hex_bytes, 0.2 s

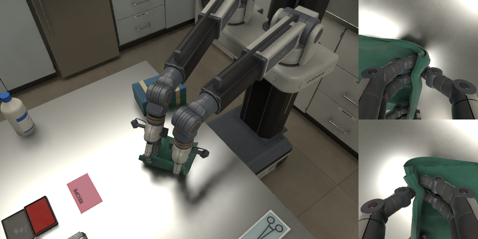R -103 892 562, -16 91 -37, 27 40 87, 0, tips 0 -7 144, 12 7 145, -12 8 145. L -3 889 523, -9 100 -2, -30 -4 -95, 0, tips 0 7 143, 12 -7 145, -12 -8 145. Camera 1810, 0 77 64, 100 0 0

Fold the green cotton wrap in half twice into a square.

80D7F77F7800800800FFF8008008008008008008008008007F98227F394C7F97FEFFF800800800800800800800800800
